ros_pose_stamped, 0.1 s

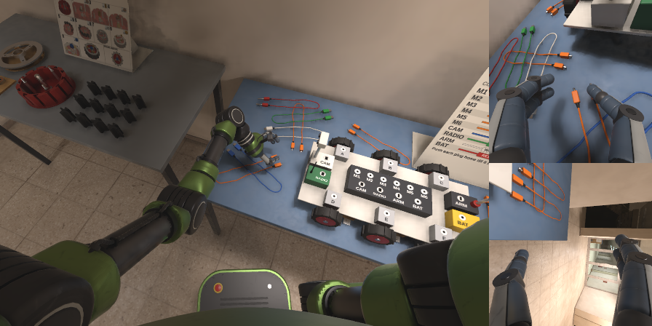R 95 -686 992, 3 -93 -37, 1 -37 93, 126, tips 0 -75 146, 12 74 147, -12 74 147. L 600 -134 879, 24 -73 -64, -95 -4 -31, 49, tips 0 34 145, 12 -32 147, -12 -32 147. Base. Head -1 60. Camera 99 -3 1647, 50 -1 -87, -3 -100 0
right_pose: {position: {x: 0.0945, y: -0.6863, z: 0.9917}, orientation: {x: 0.828, y: 0.014, z: 0.007, w: 0.560}}
right_gripper: {position: 0.1261}
right_thumb: {thumb_x: 0.0000, thumb_y: -0.0750, thumb_z: 0.1455}
right_index: {index_x: 0.0115, index_y: 0.0737, index_z: 0.1467}
right_middle: {middle_x: -0.0115, middle_y: 0.0737, middle_z: 0.1467}
left_pose: {position: {x: 0.5996, y: -0.1343, z: 0.8789}, orientation: {x: 0.608, y: -0.671, z: 0.389, w: 0.170}}
left_gripper: {position: 0.0495}
left_thumb: {thumb_x: 0.0000, thumb_y: 0.0341, thumb_z: 0.1454}
left_index: {index_x: 0.0115, index_y: -0.0325, index_z: 0.1468}
left_middle: {middle_x: -0.0115, middle_y: -0.0325, middle_z: 0.1468}
base: {forward: 0.0000, left: 0.0000, turn_left: 0.000}
head: {pan: -0.026, tilt: 1.047}

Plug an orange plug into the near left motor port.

right_pose: {position: {x: 0.0946, y: -0.6863, z: 0.9917}, orientation: {x: 0.828, y: 0.013, z: 0.007, w: 0.560}}
right_thumb: {thumb_x: 0.0000, thumb_y: -0.0748, thumb_z: 0.1456}
right_index: {index_x: 0.0115, index_y: 0.0736, index_z: 0.1468}
right_middle: {middle_x: -0.0115, middle_y: 0.0736, middle_z: 0.1468}
left_pose: {position: {x: 0.5990, y: -0.1342, z: 0.8706}, orientation: {x: 0.608, y: -0.671, z: 0.389, w: 0.170}}
left_gripper: {position: 0.0494}
left_thumb: {thumb_x: 0.0000, thumb_y: 0.0338, thumb_z: 0.1454}
left_index: {index_x: 0.0115, index_y: -0.0328, index_z: 0.1468}
left_middle: {middle_x: -0.0115, middle_y: -0.0328, middle_z: 0.1468}
base: {forward: -0.0001, left: -0.0001, turn_left: 0.000}
